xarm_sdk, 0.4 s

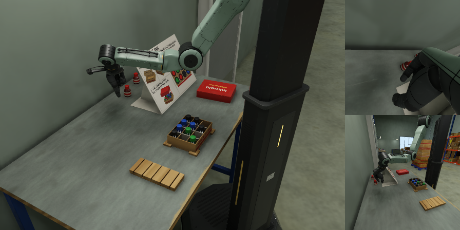R 479 404 121, -11 -13 -98, 91 -40 -5, 20, tips 20 29 148, 20 84 150, 8 53 89, -13 49 79. Base. Camera -738 887 842, 69 -46 -56, -55 -83 -1
arm.set_servo_cartesian([478.6, 404.1, 121.5, -176.9, 9.5, 66.7])
arm.set_gripper_position(145)
arm.move_thumb(19.6, 29.3, 148.4)
arm.move_index(20.0, 83.6, 150.2)
arm.move_middle(8.1, 52.5, 89.4)
arm.move_ring(-13.4, 48.5, 79.5)
base.move(0.0, 0.0, 0.0)

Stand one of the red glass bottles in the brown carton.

arm.set_servo_cartesian([557.7, 349.9, 107.7, -176.4, 11.2, 52.7])
arm.set_gripper_position(142)
arm.move_thumb(19.2, 28.8, 148.4)
arm.move_index(20.0, 83.7, 149.4)
arm.move_middle(8.1, 52.6, 89.2)
arm.move_ring(-13.4, 48.7, 79.1)
base.move(0.1, 0.0, 0.0)
